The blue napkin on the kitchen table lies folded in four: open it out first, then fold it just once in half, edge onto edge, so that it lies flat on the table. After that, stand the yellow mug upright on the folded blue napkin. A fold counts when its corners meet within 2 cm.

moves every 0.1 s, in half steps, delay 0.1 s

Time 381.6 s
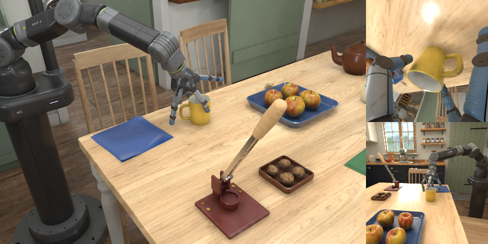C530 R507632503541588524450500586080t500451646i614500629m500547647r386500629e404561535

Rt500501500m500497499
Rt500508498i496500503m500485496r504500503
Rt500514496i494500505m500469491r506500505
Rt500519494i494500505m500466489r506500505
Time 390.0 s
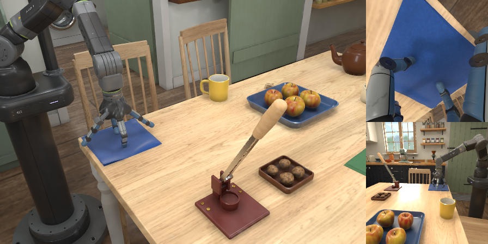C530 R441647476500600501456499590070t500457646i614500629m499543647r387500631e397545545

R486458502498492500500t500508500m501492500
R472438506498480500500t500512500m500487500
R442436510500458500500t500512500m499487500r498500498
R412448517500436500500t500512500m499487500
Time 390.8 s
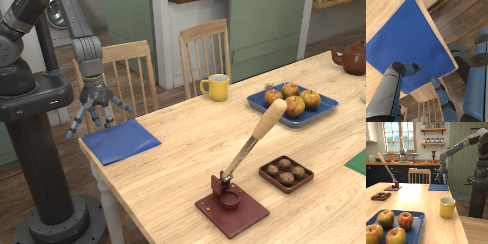C530 R425636478501600500426501567027t500478646i614500629m500521646r388500631e384530548

R444514510500460502500t500512495i498500501m500484492r500500499
R470518506t500499501i502500498m500503502r497500497
R486514502t500502499i503500497m500496499r497500497
Rt500493504i505500495m500512506r498500498
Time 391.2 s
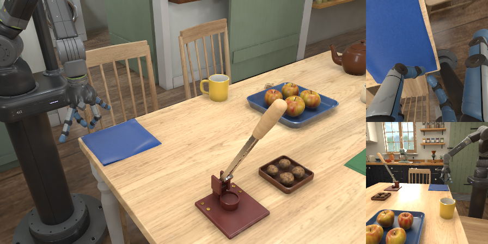C530 R414637480500600500410500544007t500486642i609500634m500509641r390500633e377524547

R498504500500498500500t500497502i502500498r498500498
Ri505500496
Rr494500495
hold
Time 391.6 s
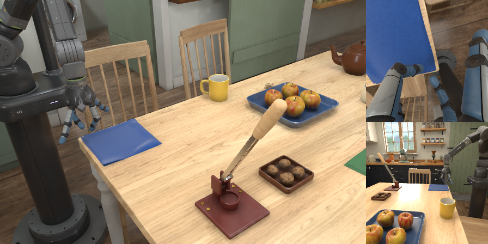C530 R414638480500600500410500543024t500480646i609500634m500520646r392500635e377524546

R500504500
R498524500
R496546500
R496556500
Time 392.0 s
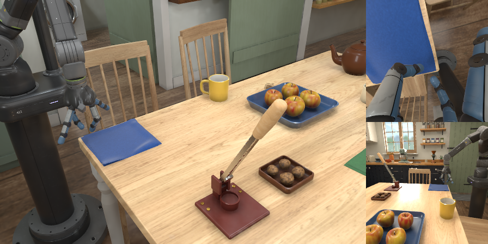C530 R414639480500600500410500543025t500479646i613500630m500521646r386500630e377524546

R496550500
R498534500
hold
hold
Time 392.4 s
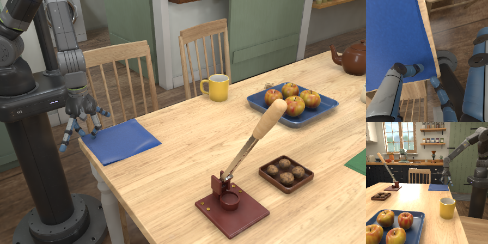C530 R413646480500600500410500543025t500479646i614500630m500521646r386500629e381527545

hold
Rt500499501
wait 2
R500502500m500501501
R500500500
Rt500498501
R500500500t500502500m500499501
R502500498t500505500m500496500
R504500498
R506500496t500505500m500495500
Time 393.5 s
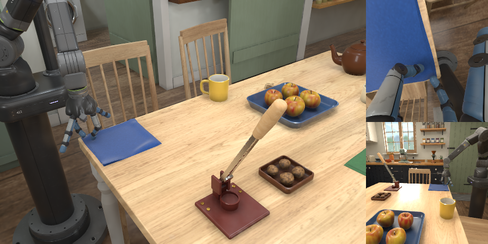C530 R413647480500600500410500543022t500481647i614500630m500519647r386500629e381527544

R508500498t500505500m500495500
R508500496t500505500
R508500498t500505500m500495500
R508500496t500505500m500495500
